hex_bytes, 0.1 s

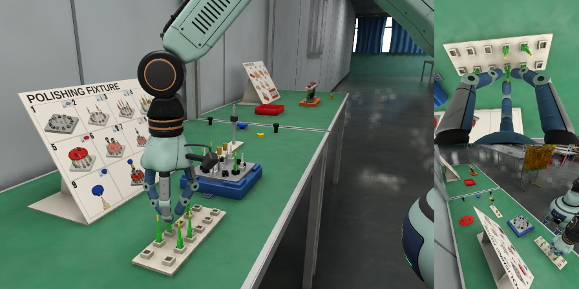R -88 287 534, 0 100 0, -87 0 -50, 18, tips 0 -16 147, 15 9 147, -14 9 146. Base. Camera 347, 0 29 96, 100 0 0

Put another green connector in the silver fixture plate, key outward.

7FE80D841800800800DF3800800800800800800800800800800800800
